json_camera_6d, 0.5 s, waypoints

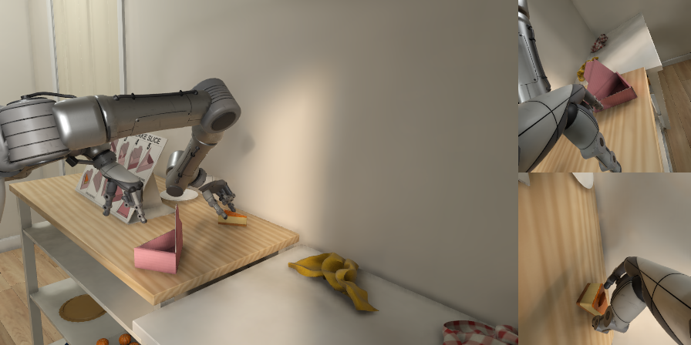R -104 132 1343, 56 83 1, 33 -23 91, 37, tips 13 14 134, 16 87 135, 7 47 80, -11 43 72. L -371 119 1112, -6 96 27, -98 -11 19, 71, tips 9 10 133, 17 -107 136, 6 -47 81, -11 -43 72. Base. Camera 527, 6 -96 -27
{"right": {"position": [-0.104, 0.132, 1.343], "rotation": [-0.759, 0.509, 0.407, 0.335, -0.231, 0.914], "gripper": 0.037, "thumb": [0.013, 0.014, 0.134], "index": [0.016, 0.087, 0.135], "middle": [0.007, 0.047, 0.080], "ring": [-0.011, 0.043, 0.072]}, "left": {"position": [-0.371, 0.119, 1.112], "rotation": [-0.212, 0.250, -0.945, -0.976, -0.114, 0.188], "gripper": 0.071, "thumb": [0.009, 0.010, 0.133], "index": [0.017, -0.107, 0.136], "middle": [0.006, -0.047, 0.081], "ring": [-0.011, -0.043, 0.072]}, "base": [0.000, 0.000, 0.000]}

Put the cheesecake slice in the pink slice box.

{"right": {"position": [-0.104, 0.135, 1.345], "rotation": [-0.759, 0.509, 0.407, 0.334, -0.233, 0.914], "gripper": 0.031, "thumb": [0.013, 0.018, 0.134], "index": [0.016, 0.080, 0.135], "middle": [0.007, 0.047, 0.080], "ring": [-0.011, 0.043, 0.072]}, "left": {"position": [-0.371, 0.119, 1.112], "rotation": [-0.212, 0.250, -0.945, -0.975, -0.114, 0.188], "gripper": 0.071, "thumb": [0.009, 0.010, 0.133], "index": [0.016, -0.112, 0.134], "middle": [0.006, -0.047, 0.081], "ring": [-0.011, -0.043, 0.072]}, "base": [0.000, 0.000, 0.000]}
